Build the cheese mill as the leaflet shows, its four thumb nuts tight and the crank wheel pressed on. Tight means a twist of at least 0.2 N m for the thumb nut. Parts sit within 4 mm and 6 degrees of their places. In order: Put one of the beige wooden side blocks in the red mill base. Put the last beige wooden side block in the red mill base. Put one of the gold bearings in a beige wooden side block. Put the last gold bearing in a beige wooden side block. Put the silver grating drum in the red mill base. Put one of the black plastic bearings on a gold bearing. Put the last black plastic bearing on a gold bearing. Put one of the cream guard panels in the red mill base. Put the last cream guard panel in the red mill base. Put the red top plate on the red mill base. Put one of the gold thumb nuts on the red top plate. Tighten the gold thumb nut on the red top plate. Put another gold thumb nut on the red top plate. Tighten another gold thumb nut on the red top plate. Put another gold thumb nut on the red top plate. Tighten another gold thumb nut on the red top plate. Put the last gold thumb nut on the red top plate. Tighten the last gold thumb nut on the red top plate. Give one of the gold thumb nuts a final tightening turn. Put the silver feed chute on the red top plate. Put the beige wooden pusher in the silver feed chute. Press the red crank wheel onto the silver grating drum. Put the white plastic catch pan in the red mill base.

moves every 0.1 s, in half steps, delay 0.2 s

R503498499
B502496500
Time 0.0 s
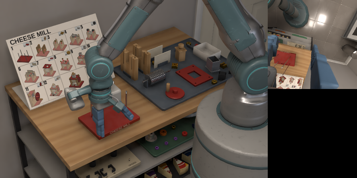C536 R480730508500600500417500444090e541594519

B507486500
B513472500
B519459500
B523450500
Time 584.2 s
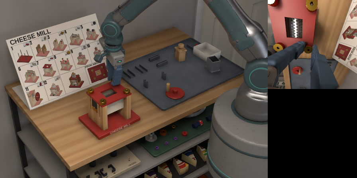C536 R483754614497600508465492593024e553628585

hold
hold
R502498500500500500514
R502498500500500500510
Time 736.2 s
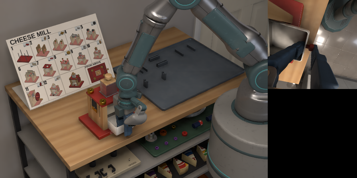C536 R498783567500600500560500420032e542635566

R504494498
R505490496
R505484496
R504478498
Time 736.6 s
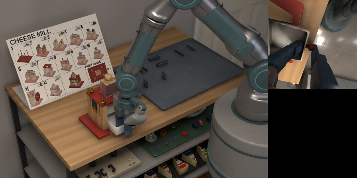C536 R498783567500600500560500420032e543634566

R503468500
R503462500
R503464500
R504474498
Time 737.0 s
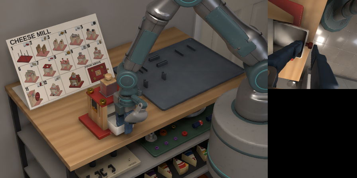C536 R498778566500600500560500420032e547630565

hold
R501494498
hold
hold
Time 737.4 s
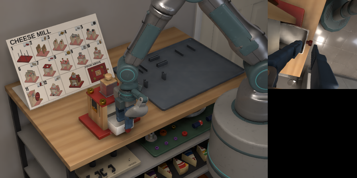C536 R499774566500600500560500420032e549629565

R507498498503500502468
R509500494505500504500
R512500491508500506500
R513500490510500507500
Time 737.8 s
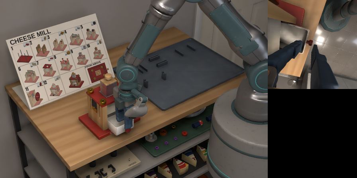C536 R499774566499600501560501420030e549628564

R514500488509500507500
R516498487509500507500
R514498488511500509500
R514500489511500509500
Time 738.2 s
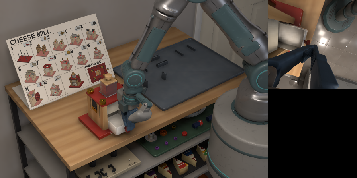C536 R501775564495600508560509421000e551627560

R515502489509500508500
R515502489509500508500
R511508494509500508500
R510518495509500508500
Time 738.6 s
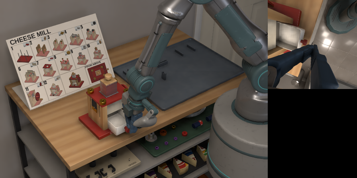C536 R504775562489598515559518422000e552626556

R507524498509500505500
R506524500509500505500
R504522501506500505500
R503520503
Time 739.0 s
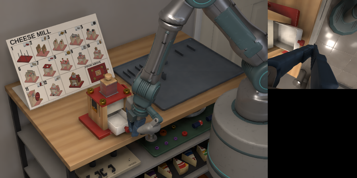C536 R505779561485597521558526423000e549629553

R500516503503500503500
R501512501
R503506500
hold
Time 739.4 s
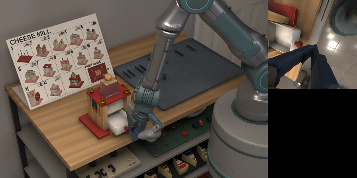C536 R505784561482596524558530424000e546632551

hold
hold
R501498501
R499500504501502501500
R499502507504502504500
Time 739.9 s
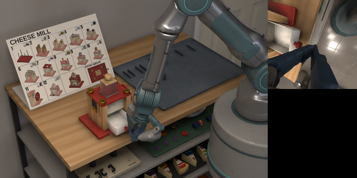C536 R505784561482595524558530424000e546632551

R497502509504500504500
R497500509504500504500
R496500510504500504500
R496500510
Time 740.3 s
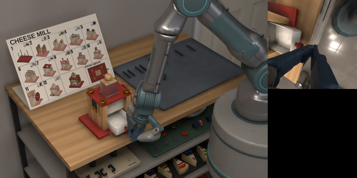C536 R503785563481595526557533424000e544633551

R496500510503500503500
R496498510503500503500
R497498509
R496498507
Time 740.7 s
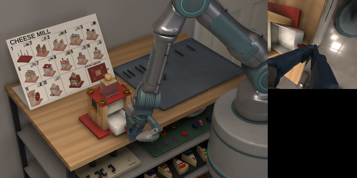C536 R502785565479593528556535425000e544634552

R497498509
R496498510
R496496510
R494496509
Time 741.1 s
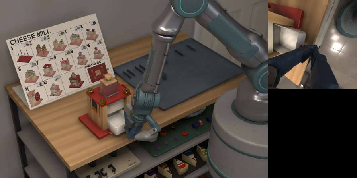C536 R501786567479593529556536425000e543635553

R494496509
R496498510
R496498510
R496498510
